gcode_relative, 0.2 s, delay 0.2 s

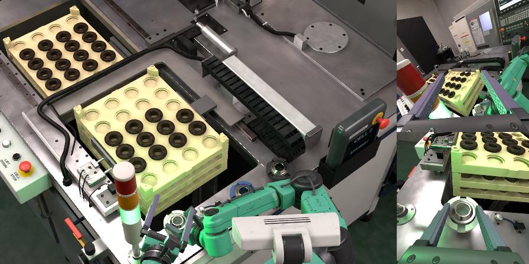R 487 -30 54, 80 0 -60, 0 -100 0, 55. L 372 61 372, 63 -77 -12, -76 -58 -31, 80. Camera -296 513 1686, 49 -38 -79, -62 -79 0

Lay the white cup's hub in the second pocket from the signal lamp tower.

T1 G91 G1 X0.1 Y-0.3 Z8.6 A0.0 B0.0 C0.0 S43.0
